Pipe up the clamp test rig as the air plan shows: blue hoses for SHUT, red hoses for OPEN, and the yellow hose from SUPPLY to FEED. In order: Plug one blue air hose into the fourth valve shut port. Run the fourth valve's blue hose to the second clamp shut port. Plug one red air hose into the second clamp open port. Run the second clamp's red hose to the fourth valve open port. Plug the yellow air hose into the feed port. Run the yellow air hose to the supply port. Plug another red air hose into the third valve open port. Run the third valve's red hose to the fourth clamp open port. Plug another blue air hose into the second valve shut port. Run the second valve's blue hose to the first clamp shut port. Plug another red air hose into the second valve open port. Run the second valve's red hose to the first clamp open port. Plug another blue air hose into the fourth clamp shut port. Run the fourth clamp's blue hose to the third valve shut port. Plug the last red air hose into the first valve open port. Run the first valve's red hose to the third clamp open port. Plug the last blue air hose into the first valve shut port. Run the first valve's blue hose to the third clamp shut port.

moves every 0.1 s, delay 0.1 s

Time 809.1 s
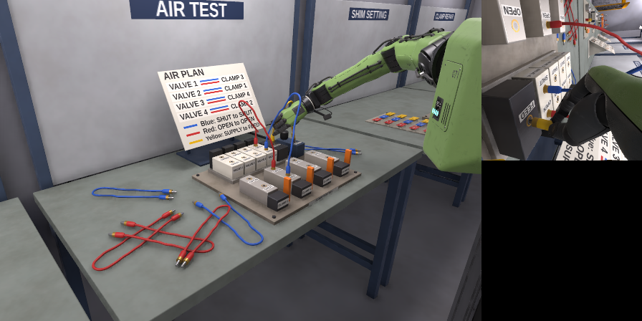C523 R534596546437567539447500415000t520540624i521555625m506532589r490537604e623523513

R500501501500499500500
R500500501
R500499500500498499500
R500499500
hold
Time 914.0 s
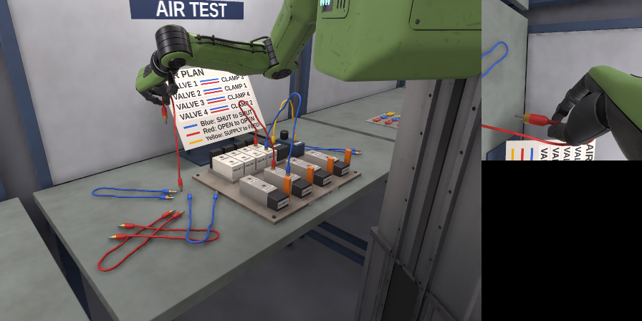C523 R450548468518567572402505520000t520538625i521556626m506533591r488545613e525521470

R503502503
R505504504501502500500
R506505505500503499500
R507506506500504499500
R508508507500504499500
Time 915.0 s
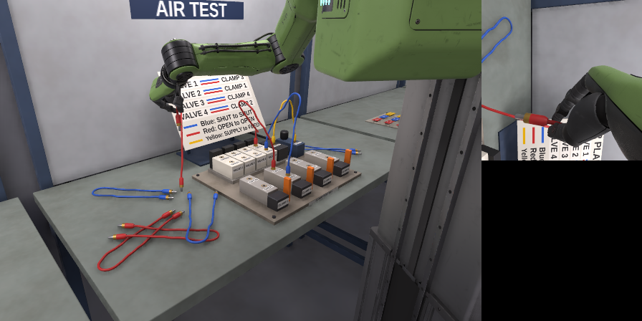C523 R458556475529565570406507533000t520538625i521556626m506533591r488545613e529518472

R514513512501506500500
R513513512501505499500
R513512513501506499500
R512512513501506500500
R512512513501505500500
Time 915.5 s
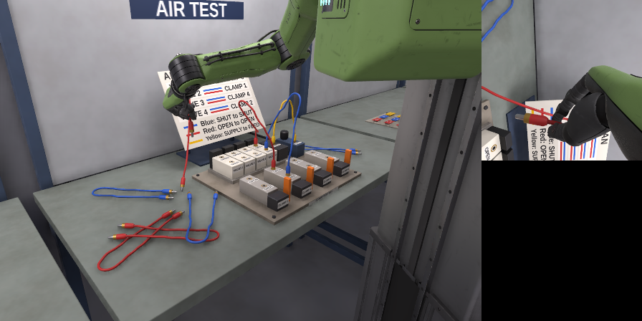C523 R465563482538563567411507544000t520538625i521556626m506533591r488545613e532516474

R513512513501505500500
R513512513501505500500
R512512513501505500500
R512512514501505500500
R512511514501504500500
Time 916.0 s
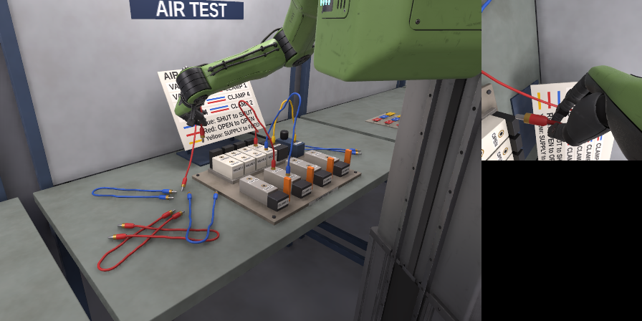C523 R472570490544562565415506553000t520538625i521556626m506533591r488545613e535514475

R512510514501504500500
R510509513501504501500
R509509512501503501500
R509508512501503500500
R508506511501503500500
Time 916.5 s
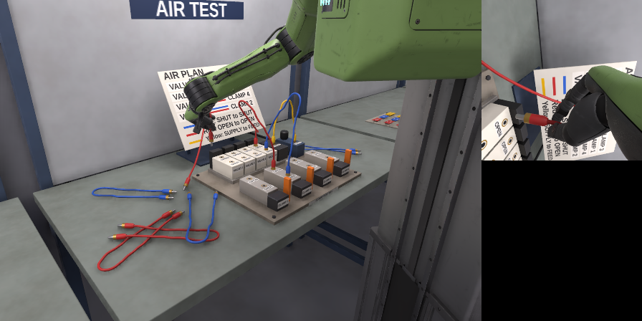C523 R478576497548561563419504559000t520538625i521556626m506533591r488545613e538513476

R506505509501502501500
R505505509
R505504508501501500500
R504503506501502500500
R504503505
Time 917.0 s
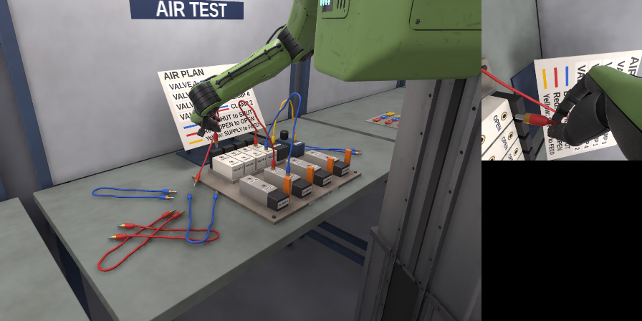C523 R481579502550560562421503562000t520538625i521556626m506533591r488545613e539512476

R503502504
hold
R500499500500500501500
R500499500
hold
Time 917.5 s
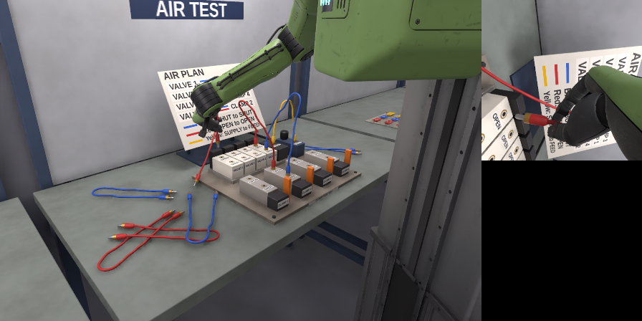C523 R482579504550560562422502562000t520538625i521556626m506533591r488545613e539511477

hold
hold
R501501501500501500500
R503502503
R504503506501501500500
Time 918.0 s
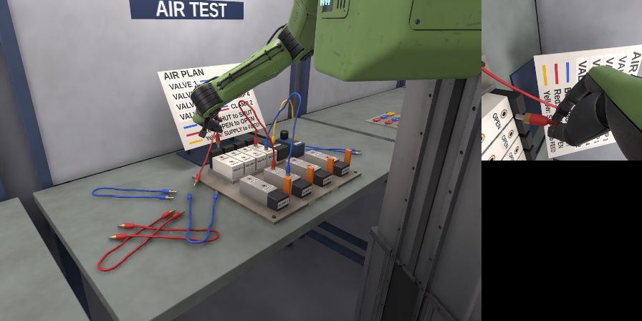C523 R483580504551560561422501563000t520538625i521556626m506533591r488545613e539511477

R505503508501501500500
R506504508501501501500
R507504510501502501500
R507505512501502501500
R508505512501502501500
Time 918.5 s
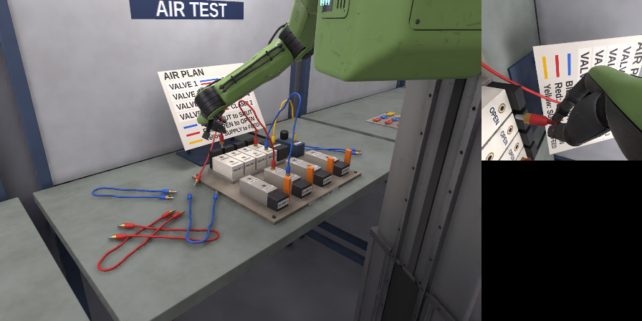C523 R486582509552560561424500565000t520538625i521556626m506533591r488545613e540510477

R509504512
R509504512501501500500
R509504512501502501500
R509504512501502501500
R509504512
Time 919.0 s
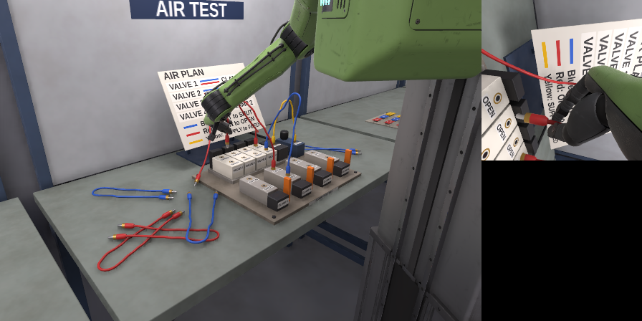C523 R491585516553560560426497567000t520538625i521556626m506533591r488545613e541509477

R509503512501501501500
R509502512
R508503511501501501500
R508503510
R508503508500501501500
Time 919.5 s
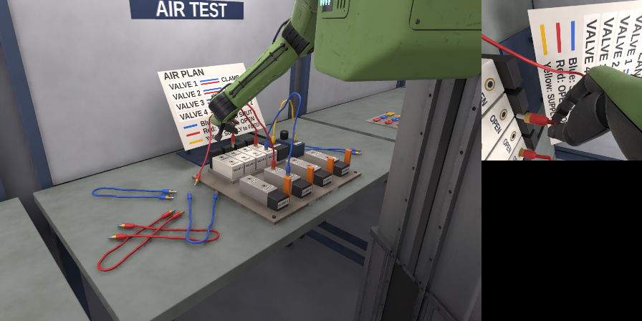C523 R495587523553560560427496569000t520538625i521556626m506533591r488545613e542507478

R507503507
R506503505500501500500
R505502504
R503502503500501501500
R502501501
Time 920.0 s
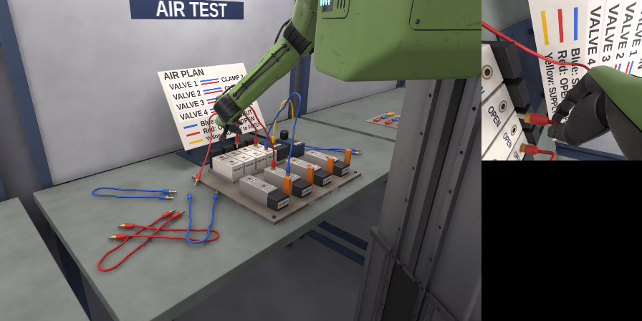C523 R499588526554560559429495570000t520538625i521556626m506533591r488545613e543507478

hold
hold
hold
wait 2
R500500500
hold
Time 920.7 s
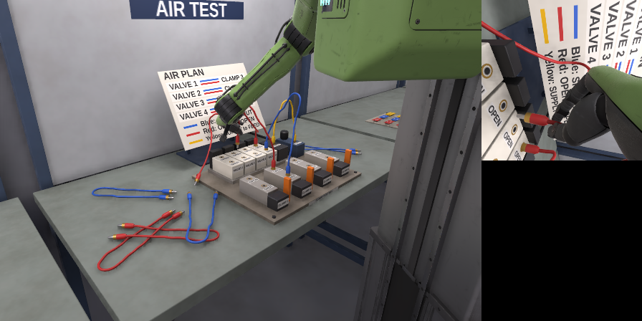C523 R499589526554560559429495570000t520538625i521556626m506533591r488545613e543507478

hold
hold
R501500501500500499500
R503500502
R504501503500501498500
R506501504501501498500
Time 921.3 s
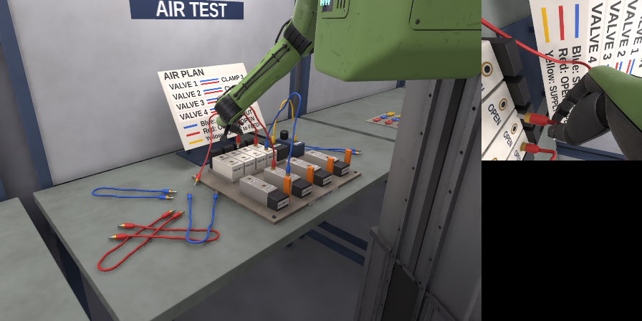C523 R500589527554560559429495570000t520538625i521556626m506533591r488545613e543507478

R507501506501500498500
R507501507
R506501506500500499500
R506501504
R506501503500501500500
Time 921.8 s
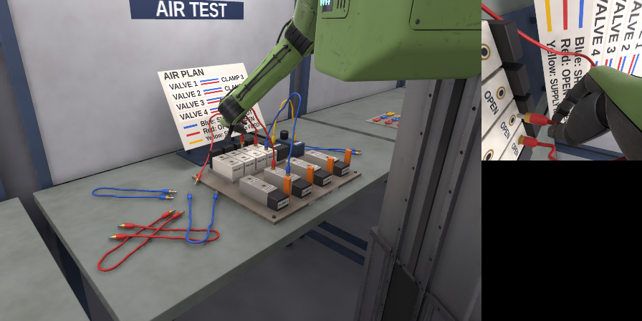C523 R503589530556557559429497570000t520538625i521556626m506533591r488545613e544507478

R505501503
R503501503
R502501502
hold
hold
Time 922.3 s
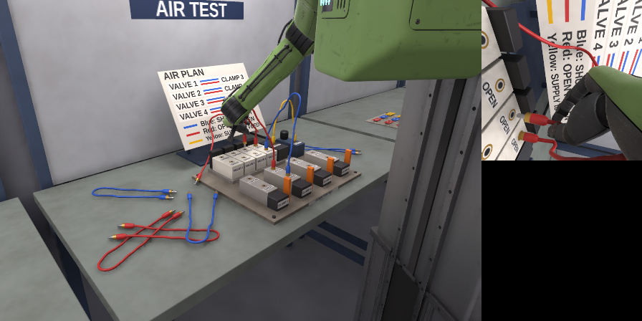C523 R505590532557557559430497571000t520538625i521556626m506533591r488545613e544507478

hold
hold
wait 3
R501501500
R501503500
R500503500e500504500
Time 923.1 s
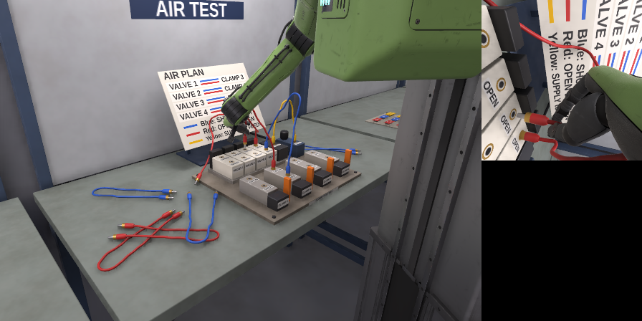C523 R505591532557558559430497571000t520538625i521556626m506533591r488545613e544507478

hold
hold
hold
R500500499
hold
hold
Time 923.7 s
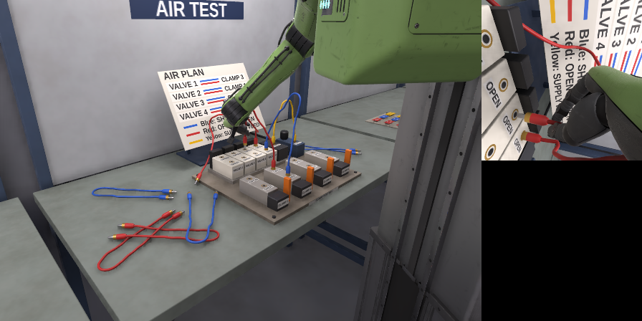C523 R505591532557557559430497571000t520538625i521556626m506533591r488545613e544508478

hold
hold
hold
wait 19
R500501500500501500500
R500502501500502500500
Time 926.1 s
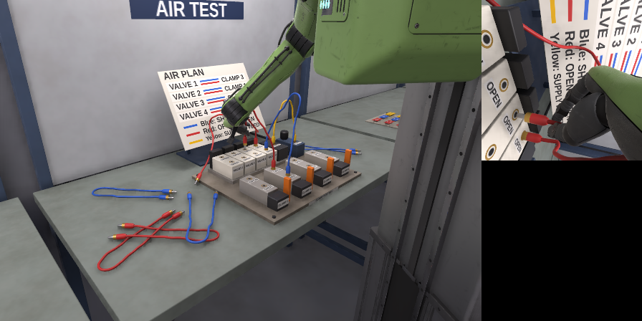C523 R505591532557558559430497571000t520538625i521556626m506533591r488545613e544508478

R500502501500502500500
R500502500500502500500
R500502500500502500500
R499501500500502500500
R499500499
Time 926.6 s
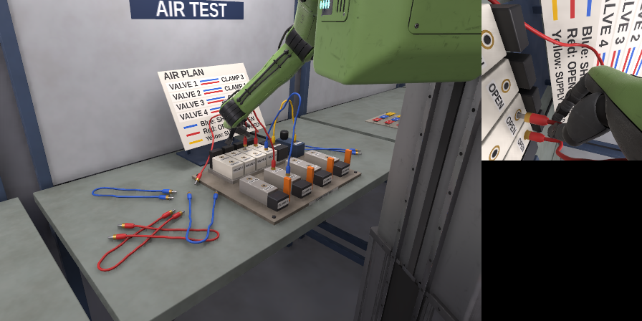C523 R505593532559558557432497574000t520538625i521556626m506533591r488545613e544511477

R500500499
hold
hold
hold
hold
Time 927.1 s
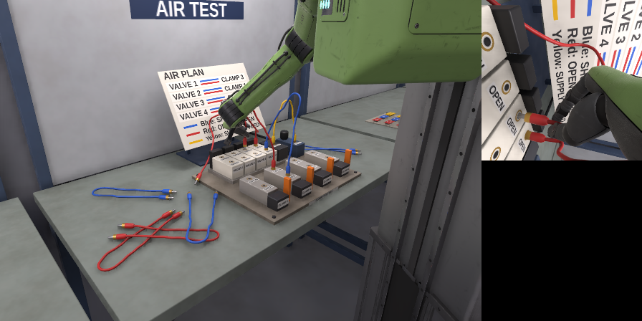C523 R505593532560558556433497574000t520538625i521556626m506533591r488545613e544512476

hold
Rt500505498i499496498
hold
hold
Ri500496499
